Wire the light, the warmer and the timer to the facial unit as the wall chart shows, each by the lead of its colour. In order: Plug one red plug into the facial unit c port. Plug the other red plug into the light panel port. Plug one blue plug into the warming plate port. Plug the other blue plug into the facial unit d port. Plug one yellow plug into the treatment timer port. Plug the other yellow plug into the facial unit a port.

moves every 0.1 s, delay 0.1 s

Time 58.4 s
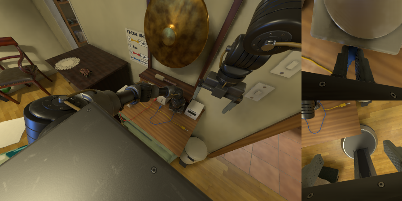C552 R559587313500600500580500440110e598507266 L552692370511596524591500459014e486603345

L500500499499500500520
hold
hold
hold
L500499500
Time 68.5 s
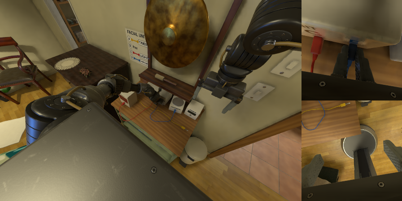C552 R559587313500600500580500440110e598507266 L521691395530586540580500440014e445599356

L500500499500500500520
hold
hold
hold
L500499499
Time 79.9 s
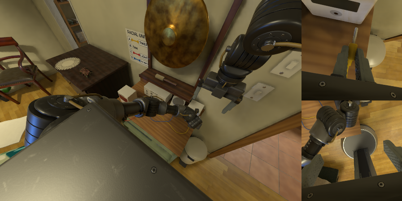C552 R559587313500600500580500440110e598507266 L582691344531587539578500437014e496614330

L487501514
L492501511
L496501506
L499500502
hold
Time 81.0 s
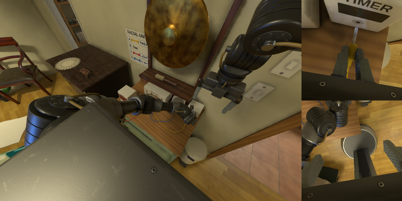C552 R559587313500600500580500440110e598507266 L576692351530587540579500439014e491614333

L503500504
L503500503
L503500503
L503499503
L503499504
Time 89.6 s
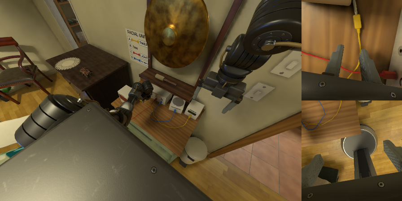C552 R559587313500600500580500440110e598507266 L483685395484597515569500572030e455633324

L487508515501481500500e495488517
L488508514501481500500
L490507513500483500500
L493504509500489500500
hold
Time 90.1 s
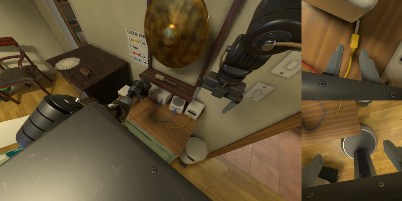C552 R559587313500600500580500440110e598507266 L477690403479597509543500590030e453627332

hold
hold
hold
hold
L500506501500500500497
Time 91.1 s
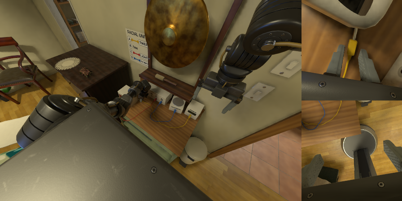C552 R559587313500600500580500440110e598507266 L475696404479597509539500592027e453625335

L499508501
L500502501500499500500
hold
hold
L500500499
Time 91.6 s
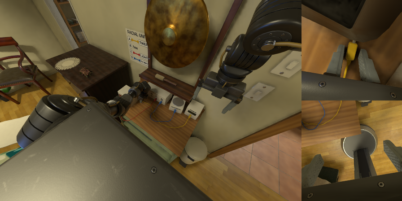C552 R559587313500600500580500440110e598507266 L475699405479597508538500592027e453624336

hold
hold
hold
L500500499
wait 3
L500500500500500500494
L500499501
hold
hold
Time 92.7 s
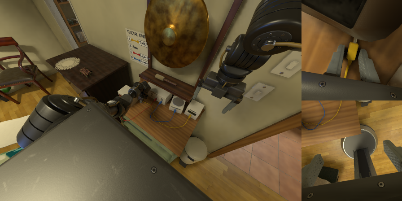C552 R559587313500600500580500440110e598507266 L475699404479597508538500592022e453624335

L500500500500500500479
hold
hold
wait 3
L505495498500504500500
L510491496500508500500
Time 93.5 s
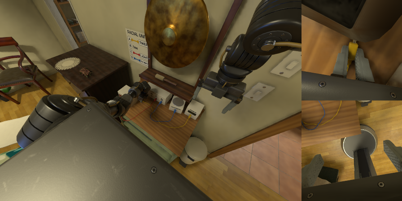C552 R559587313500600500580500440110e598507266 L475699405479597508538500592014e453624336

L513488494500509500500
L512489493500510500500
L509492496500513500500
L506495499500517500500
L505497500500519500500e494498502
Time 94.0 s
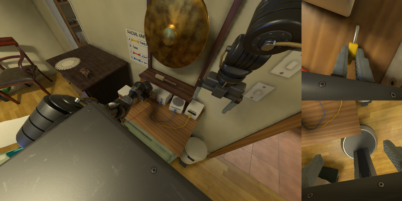C552 R559587313500600500580500440110e598507266 L480694402481597512554500584014e453627333

L504499500500519500500
L504498500500519499500
L505498499499519499500
L505497499499519500500
L505497499500519500500
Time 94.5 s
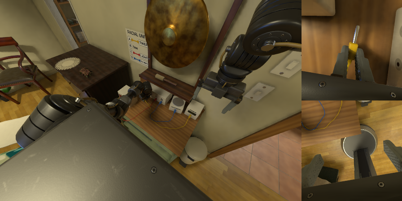C552 R559587313500600500580500440110e598507266 L483693402486597518579500562014e450626333

L504498499500519500500
L504498499500519500500
L505498500500519500500
L506497500500519500500
L505498502500519500500
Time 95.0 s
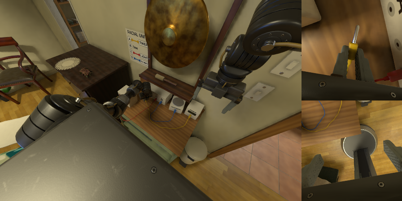C552 R559587313500600500580500440110e598507266 L485692402492597522595500532014e447626334

L504499503500518500500
L503500504499518499500
L502500504499518499500
L502500504500518500500
L503500504500518500500
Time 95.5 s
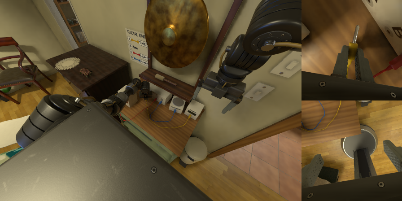C552 R559587313500600500580500440110e598507266 L487692404500598522600500500014e445623337

L502499504500518500500
L502500503500518500500
L503500503500518500500
L502499503500518499500
L502499503500518499500
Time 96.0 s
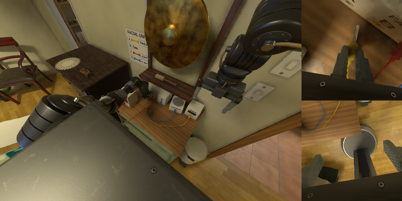C552 R559587313500600500580500440110e598507266 L488692405507597521595500469014e443619340

L502500503500517500500
L501500502500511500500
hold
hold
hold
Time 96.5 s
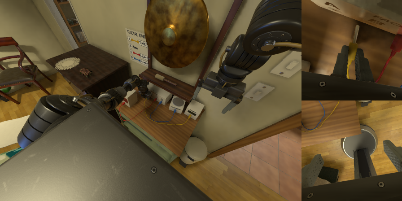C552 R559587313500600500580500440110e598507266 L489692407512597519586500448014e442616343

L498500505500506500500
L495501509500511500500
L492500510500509500500
L492500508
L491500507
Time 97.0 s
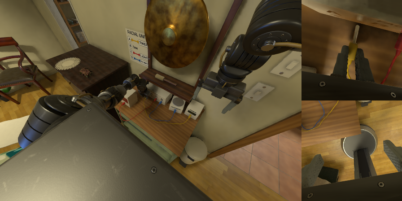C552 R559587313500600500580500440110e598507266 L487692409514597518580499440014e442614345

L491500506
L491499507
L492499507
L492500507
L492500505
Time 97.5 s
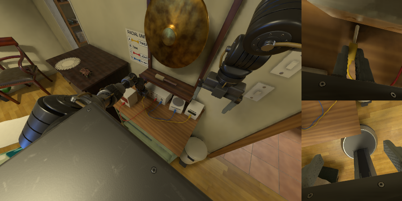C552 R559587313500600500580500440110e598507266 L482692413514597518580499439014e442612347

L495500503
L498499501
hold
hold
L500500500
hold
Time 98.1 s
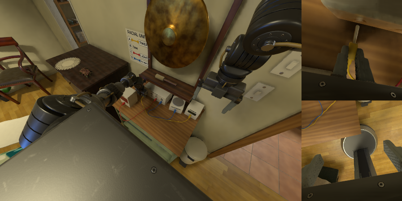C552 R559587313500600500580500440110e598507266 L480693415514597518580500439014e441611348

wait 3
L501500501
L501500503
L502499504
L502499504
L503500503
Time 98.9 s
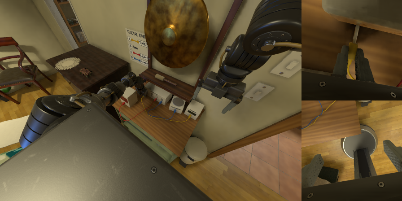C552 R559587313500600500580500440110e598507266 L481692416514597518580499439014e443610349

L503500504
L504500504
L504500505501500500500
L504501505
hold
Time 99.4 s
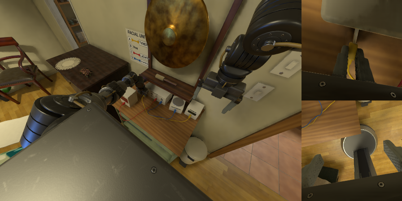C552 R559587313500600500580500440110e598507267 L482692418514597518580500439014e445609350

hold
hold
L501501501
L502500503
L504501505
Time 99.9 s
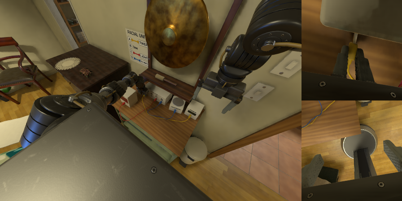C552 R559587313500600500580500440110e598507267 L482692418514597518580500439014e446608350

L505501506
L505501507
L505501506
L505501506
L506501507
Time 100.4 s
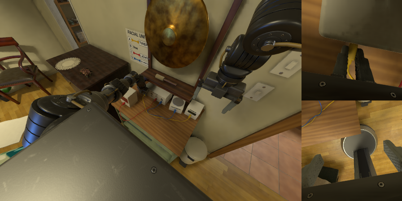C552 R559587313500600500580500440110e598507267 L484692420513598518579500439014e450606353

L507502509
L507502510
L506501509
L506501508
hold
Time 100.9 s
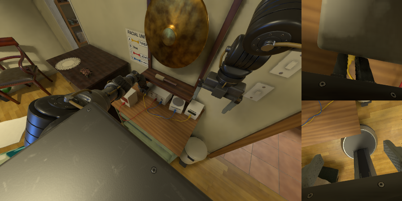C552 R559587313500600500580500440110e598507267 L485692423513598517579500439014e455602355

hold
hold
hold
hold
L504501505
L502501503
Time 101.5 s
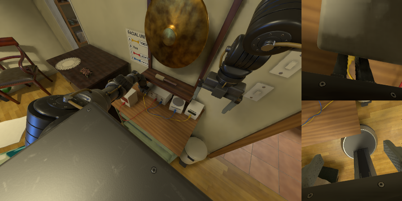C552 R559587313500600500580500440110e599507268 L486692423513598517579500439014e457601356

L501501502
L500501500
L499501499
L499501498
hold
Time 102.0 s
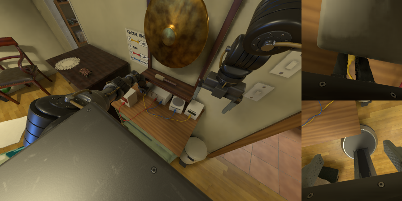C552 R559587313500600500580500440110e598507266 L485692422513597518580500439014e453604353

L498501498
hold
hold
R499500500 L498500499499500500517
L499500500499500500519
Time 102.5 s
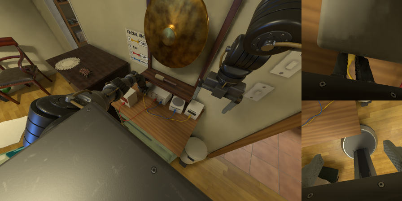C552 R559587313500600500580500440110e598507266 L485692422514597518580500439014e452604353

R500500499 L500500500
hold
hold
L500499499
L499492497501500500500
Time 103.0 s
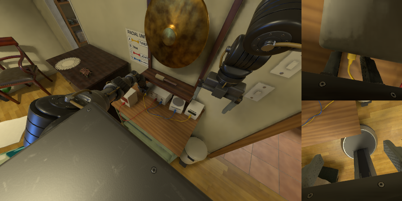C552 R559587313500600500580500440110e598507266 L485692422514597518580499440033e453603354

L496485494
L494481492
L495482492501500499500e478503497
L497488495
hold
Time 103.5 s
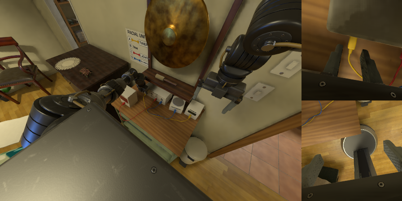C552 R559587313500600500580500440110e599507266 L483685419514597520580500440033e444607351

hold
hold
hold
hold
hold
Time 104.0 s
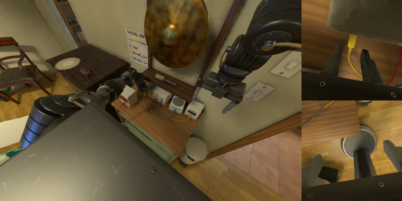C552 R559587313500600500580500440110e598507266 L483685418515597519580500440033e442606351

L501499500
R500500500 L501499501
hold
L500500500
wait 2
L503490489500500500512
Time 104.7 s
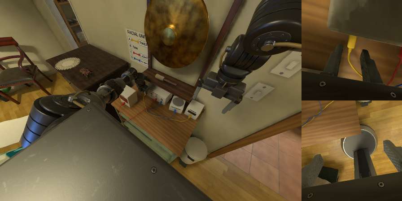C552 R559587313500600500580500440110e598507266 L483684419515597519580500440033e443606351

L506481479
L507476474501500500500
L507475474501500499500
L507474474e489503496
L506475475500500500540e485493503
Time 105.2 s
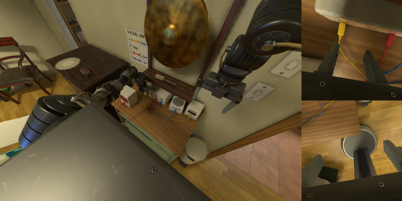C552 R559587313500600500580500440110e598507266 L486676410515597521580500440045e437610348

L501478471500500500540e474480509
L495481465499500500540e466471511
L491483461498500501537e466469510
L489484459497500501500e470470509
L489485459e474472507
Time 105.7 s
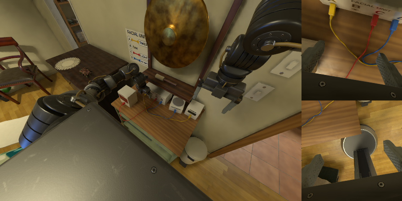C552 R559587313500600500580500440110e598507266 L486665394515596522580501440102e424601350

L490485461e479472506
L491486462498501501500e483474505
L490486463497500501500e486475505
L489485462e489473506
L489483462498500501500e490472507
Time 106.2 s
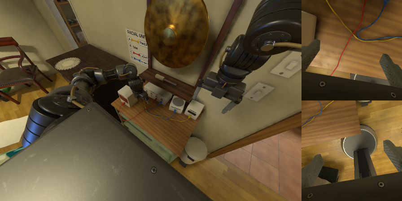C552 R559587313500600500580500440110e598507266 L482658375514597519580500440110e414588353

L489484462e493472507
L490486465498500501500e496477506
L493492477e499487503
Le500495501
hold
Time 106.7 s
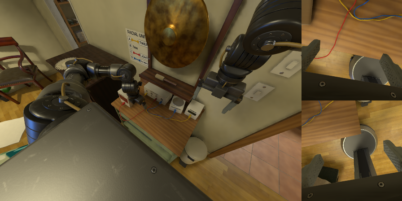C552 R559587313500600500580500440110e598507267 L477650358513598517580500440110e410576356

hold
hold
hold
hold
hold
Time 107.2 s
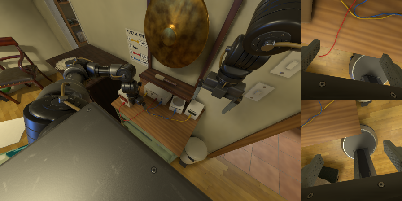C552 R559587313500600500580500440110e598507266 L477651358513598517580500440110e410576356

hold
hold
hold
hold
hold
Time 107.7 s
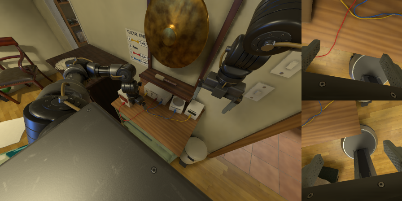C552 R559587313500600500580500440110e598507266 L477651358513598517580500440110e410576356

done
